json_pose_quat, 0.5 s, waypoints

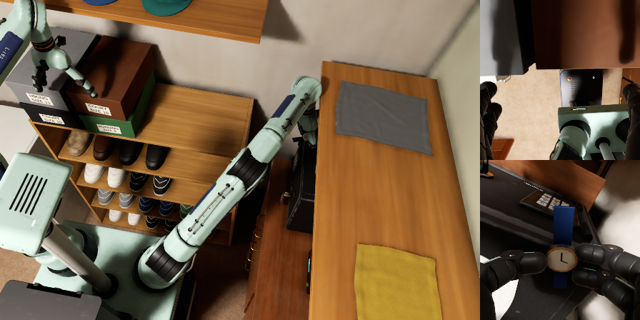R 623 -647 304, 4 -25 -97, 94 33 -5, 30, tips 0 -26 158, 15 27 160, -15 25 159. L 490 225 513, 0 0 -100, 0 -100 0, 152, tips 0 92 177, 15 -91 178, -15 -91 178. Camera -247 -434 1398, 54 3 -84, 16 -98 7
{"right": {"position": [0.623, -0.647, 0.304], "rotation": [0.089, 0.570, 0.812, -0.094], "gripper": 0.030, "thumb": [0.000, -0.026, 0.158], "index": [0.015, 0.027, 0.160], "middle": [-0.015, 0.025, 0.159]}, "left": {"position": [0.490, 0.225, 0.513], "rotation": [0.001, 1.000, 0.001, 0.000], "gripper": 0.152, "thumb": [0.000, 0.092, 0.177], "index": [0.015, -0.091, 0.178], "middle": [-0.015, -0.091, 0.178]}}

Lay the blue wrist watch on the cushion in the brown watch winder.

{"right": {"position": [0.621, -0.648, 0.303], "rotation": [0.111, 0.451, 0.881, -0.089], "gripper": 0.016, "thumb": [0.000, -0.022, 0.157], "index": [0.015, 0.022, 0.159], "middle": [-0.015, 0.023, 0.158]}, "left": {"position": [0.490, 0.224, 0.513]}}
